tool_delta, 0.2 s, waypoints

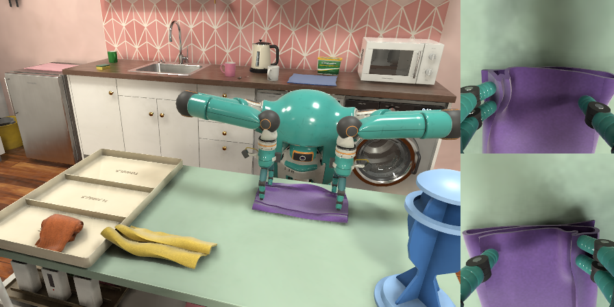R 122 572 995, -1 100 -4, 26 4 97, 85, tips 0 -51 145, 12 51 147, -12 50 147. L 355 571 938, -1 100 -4, -25 -4 -97, 90, tips 0 54 146, 12 -52 147, -12 -53 147. Base. Camera 1408, 0 41 91, 100 -1 0

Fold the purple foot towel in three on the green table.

R500495506498501500505t500498500i500503500m500502500 L500505507503500500509t500503500i500494499m500494500 B500500500
